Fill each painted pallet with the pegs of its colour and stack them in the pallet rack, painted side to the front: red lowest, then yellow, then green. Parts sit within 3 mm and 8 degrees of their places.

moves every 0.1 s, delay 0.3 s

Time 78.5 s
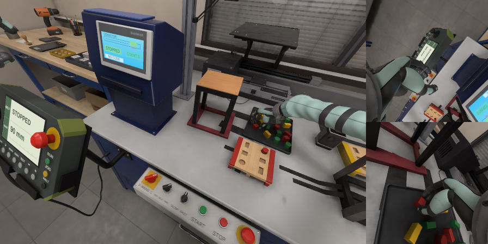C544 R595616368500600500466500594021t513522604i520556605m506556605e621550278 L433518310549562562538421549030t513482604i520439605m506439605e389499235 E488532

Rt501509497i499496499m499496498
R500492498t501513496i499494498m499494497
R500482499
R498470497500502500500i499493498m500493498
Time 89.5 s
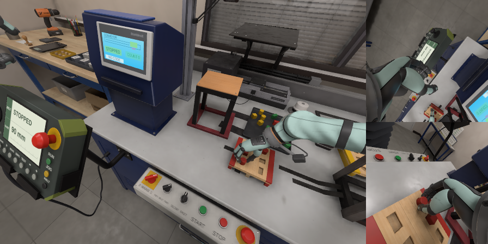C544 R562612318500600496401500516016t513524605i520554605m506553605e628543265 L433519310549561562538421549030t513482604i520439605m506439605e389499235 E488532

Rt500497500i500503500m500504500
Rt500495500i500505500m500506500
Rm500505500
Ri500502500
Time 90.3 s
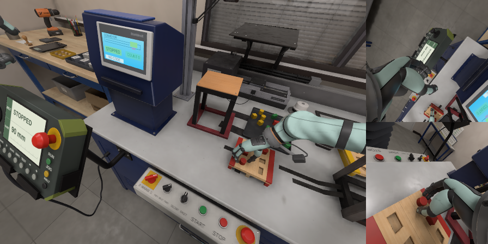C544 R562612318500600496401500516030t512518605i520561605m506560605e628543265 L433519310549561562538421549030t513482604i520439605m506439605e389499235 E488532

R520476518500523500500
R532484529500531500500
R542493537500534500500
R546498541500535500500
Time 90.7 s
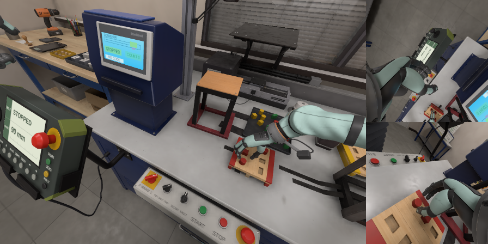C544 R563605319499600496403500525030t512518605i520561605m506561605e628538262 L433519310549561562538421549030t513482604i520439605m506439605e389499235 E488532

R547499542501536499500
R546499542501536499500
R545498541501536499500
R545498540501536498500
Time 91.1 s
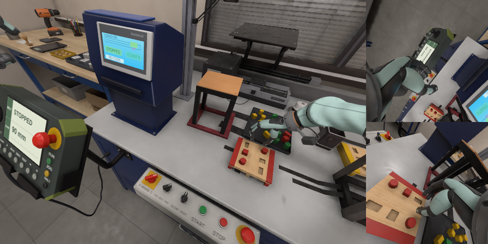C544 R580602335497600496427501569030t512518605i520561605m506561605e628534259 L433519310549561562538421549030t513482604i520439605m506439605e389500235 E488532

R545499540501536497500e493513520
R544499540501536497500
R543498541502536497500
R539504536502533497500
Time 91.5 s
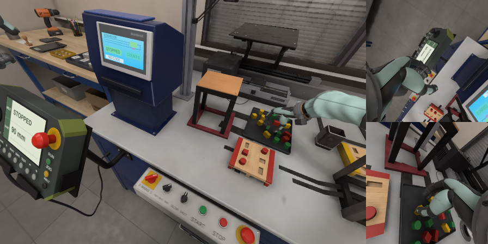C544 R601601353496600497474502597030t512518605i520561605m506561605e628539263 L433519310549561562538421549030t513482604i520439605m506439605e389500235 E488532

R531513528501529497500
R520520518501521497500
R508523508501512497500
R501518502501506498500
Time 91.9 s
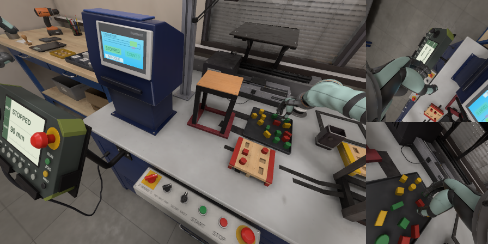C544 R620602370498600499526501597030t512518605i520561605m506561605e622546275 L433518310549561562538421549030t513482604i520439605m506439605e389499235 E488532

R499508499
R499501498
hold
hold
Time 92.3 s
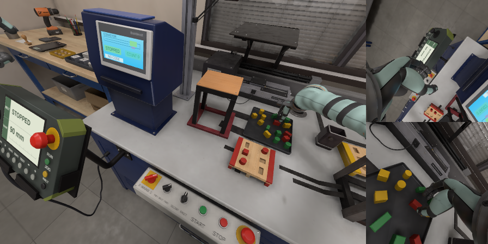C544 R626611375500600500547500588030t512518605i520561605m506561605e618552281 L433518310549562562538421549030t513482604i520439605m506439605e389499234 E488532

R499505499500498500500t500507500i500494500m500494500
R498511500t500512500i500489500m500488500
R498510500500499500500t501505499i499498499m500498499
R499507499t501509498i499496499m500496498
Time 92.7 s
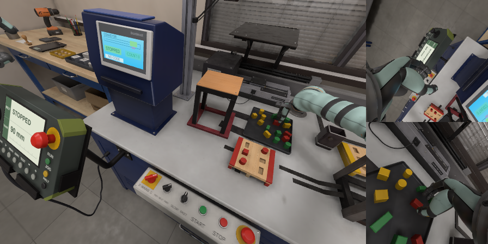C544 R626612375500600500547500588030t512518605i520561605m506561605e618552281 L433518310549561562538421549030t513482604i520439605m506439605e389499235 E488532

Rt500504500i500496500m500496500
Rt500502499i500498500m500497500
Rt500506498i500497499m499497499
R499496499t501512495i499496498m499496497
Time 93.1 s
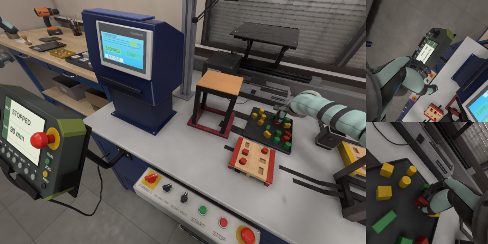C544 R625617376500600500545500589015t513527604i520554605m506554605e617555282 L433518310549562562538421549030t513482604i520439605m506439605e389499235 E488532

R499486499500499500500
R499473498500497500500t501510497i499495499m500495498
R494463494500491500500
R487461489500483500500
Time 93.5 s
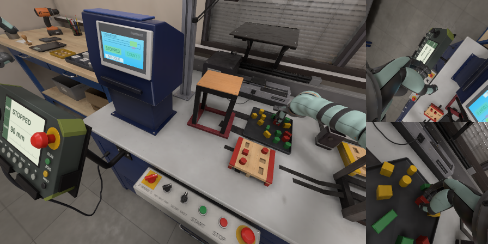C544 R625617376500600500545500589009t513529603i520551605m505551604e617555282 L433518310549561562538421549030t513482604i520439605m506439605e389499235 E488532

R473474479500475500500
R459489469500468501500
R454497464500465501500
R453499464499465501500
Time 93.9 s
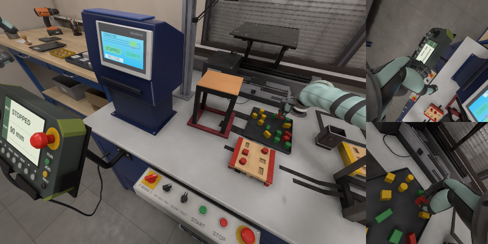C544 R623604374501600500532500595009t513530603i520551605m505551604e620548278 L433518310549562562538421549030t513482604i520439605m506439605e389499235 E488532

R453499465499465501500
R454498465499465501500
R455498465499465501500
R455499465499465501500e500498499
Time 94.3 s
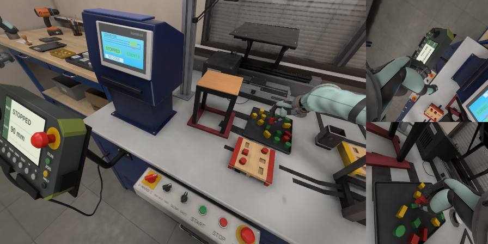C544 R604601360501600500482500598009t513530603i520551605m505551604e626542267 L433518310549561562538421549030t513482604i520439605m506439605e389499235 E488532

R458501468499467501500e499502503
R463503472499470501500e498507507
R476510482499479501500
R489515491499488501500
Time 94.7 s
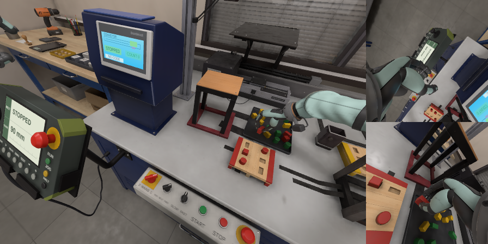C544 R584601345501600501435500576009t513530603i520551605m505551604e628538263 L433518310549562562538421549030t513482604i520439605m506439605e389499235 E488532

R497511496500494501500
hold
hold
R499498499
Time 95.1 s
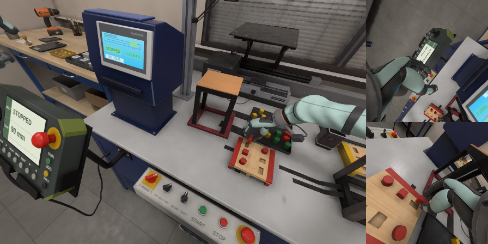C544 R573606338500600500414500551009t513530603i520551605m505551604e627542266 L433519310549561562538421549030t513482604i520439605m506439605e389499235 E488532

R499499499
R500503499499497503500
R501507498499494506500
R502507498500496505500
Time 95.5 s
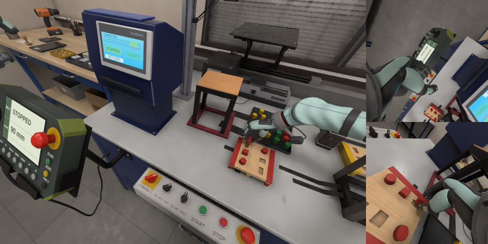C544 R573607337500600500413500550009t513530603i520551605m505551604e627542266 L433518310549561562538421549030t513482604i520439605m506439605e389499235 E488532

R501506498
R499505498
R499504499
R500502499i499494498
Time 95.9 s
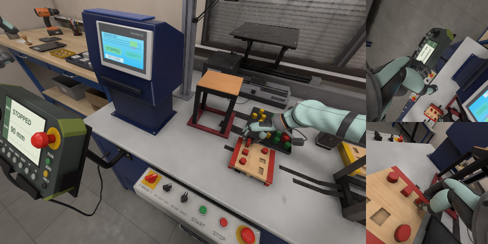C544 R573610337494600499411495545009t513530603i520551605m505551604e627545266 L433519310549562562538421549030t513482604i520439605m506439605e389499235 E488532

hold
hold
hold
Rt500505498i500497499m500497499
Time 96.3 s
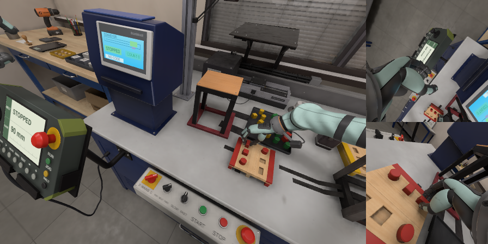C544 R573612337493600499411494545009t513530603i520551605m505551604e627547266 L433519310549561562538421549030t513482604i520439605m506439605e389499235 E488532

Rt500501500i501500500m500500501
Rt500499500i500501500m500501500
Rt500499500i500502500m500502500
Rt500498500i499502500m500502499
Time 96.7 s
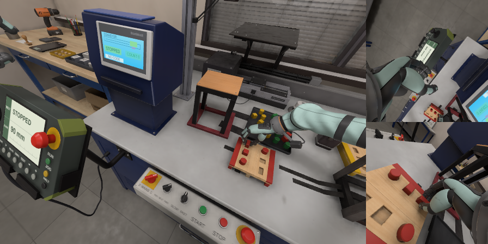C544 R573612337493600499411494545009t513529604i520551605m505551604e627547266 L433519310549561562538421549030t513482604i520439605m506439605e389499235 E488532

Rt500497500i500503500m500503500
Rt500497500
Rt500496500i500502500m500503500
Ri500502500m500502500
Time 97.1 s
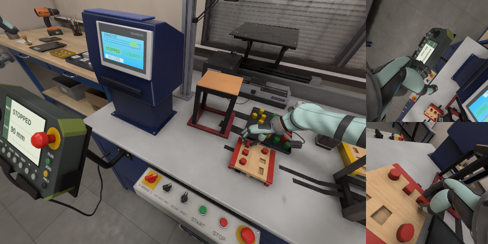C544 R573612337494600499411494545013t513527604i520553605m505553604e627546266 L433519310549561562538421549030t513482604i520439605m506439605e389499235 E488532

Rt500497500
R499491499500501500500t500498501m500501501
R499478499500504500500
R505473500500512500500
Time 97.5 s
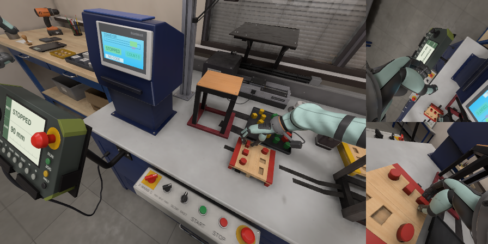C544 R573612337494600499411494545020t513523604i520556605m505556604e627546266 L433519310549561562538421549030t513482604i520439605m506439605e389499235 E488532

R515476504500524500500
R524483508500532500500
R530492510500534500500
R533497511500535500500
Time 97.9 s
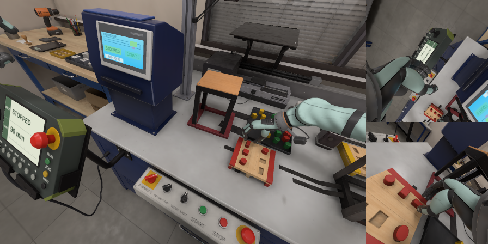C544 R574605337494600500415495553023t513521605i520557605m505557605e628541264 L433519310549562562538421549030t513482604i520439605m506439605e389499235 E488532

R535499512500536500500
R535499512500535500500
R534499511500535499500
R534499511499536498500
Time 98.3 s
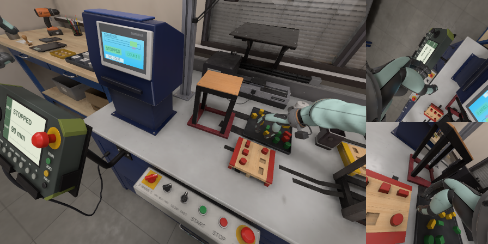C544 R587601342494600502452495588023t513521605i520557605m505557605e629533258 L433519310549561562538421549030t513482604i520439605m506439605e389499235 E488532

R534498512499536498500
R533498512499536499500
R533499512498536499500
R533499512498536498500
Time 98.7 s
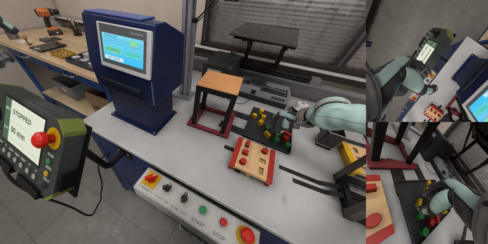C544 R602601347496600504504496600023t513521605i520557605m505557605e629533257 L433519310549561562538421549030t513482604i520439605m506439605e389499235 E488532

R533499511498536498500
R529504510498533498500e492519525
R523513508498528498500e489518525
R514520505499521499500e490521522
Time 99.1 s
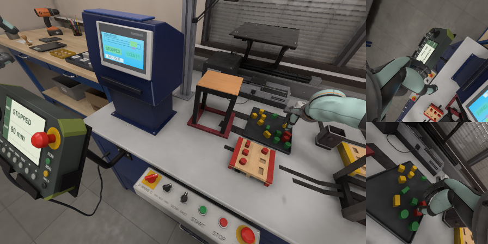C544 R617601353498600502555499583023t513521605i520557605m505557605e628538263 L433519310549561562538421549030t513482604i520439605m506439605e389499235 E488532

R506523501499512499500e493519514
R501519498499506499500
R500508498500502499500
hold
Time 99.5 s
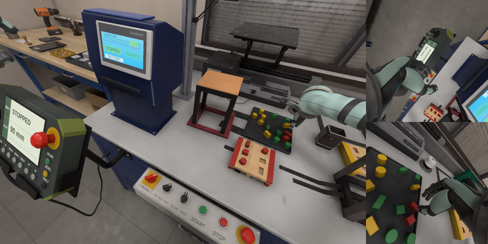C544 R628607357499600501585500553023t513521605i520557605m505557605e624546272 L433518310549561562538421549030t513482604i520439605m506439605e389499235 E488532

hold
hold
R499500500
R499503500
